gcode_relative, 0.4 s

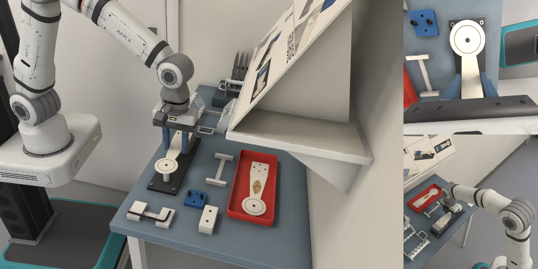R 538 -120 68, -1 0 -100, -99 12 1, 39. Camera 663 -742 553, -7 82 -57, 99 12 4

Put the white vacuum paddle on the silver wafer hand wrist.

G91 G1 X0.1 Y0.1 Z-6.9 A0.0 B0.0 C0.0 S33.0
